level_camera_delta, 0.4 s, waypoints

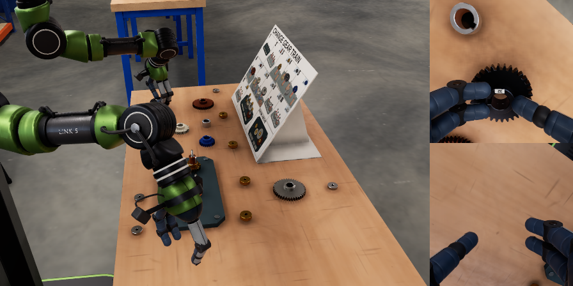R -69 568 551, 0 100 0, -67 0 74, 52, tips 0 -35 145, 12 34 147, -12 34 147. L -206 662 1327, 0 100 0, -61 0 79, 20, tips 0 19 129, 12 -19 131, -12 -18 130. Base. Camera 698, -1 53 85, 100 2 0

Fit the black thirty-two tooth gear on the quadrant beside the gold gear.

R500500500500500500501t500500500i500500500m500500500 L529495448500542500485t500492496i500509495m500509495 B500500500
